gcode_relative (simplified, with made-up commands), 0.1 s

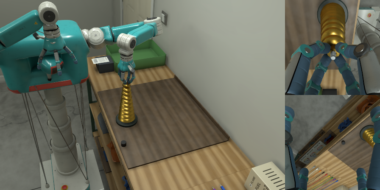R 351 52 451, 0 0 -100, 0 100 0, 126, tips 0 -73 123, 72 0 123, 0 72 123, -72 0 123. L 300 366 272, 0 0 -100, 71 -71 0, 12, tips 0 15 124, 13 0 123, 0 -10 124, -12 0 123. Base. Camera 1346 36 998, -75 30 -60, 35 94 3

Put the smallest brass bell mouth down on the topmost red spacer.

T2 G91 G1 X0.0 Y-0.1 Z-0.4 A0.0 B0.0 C0.0 S0.4
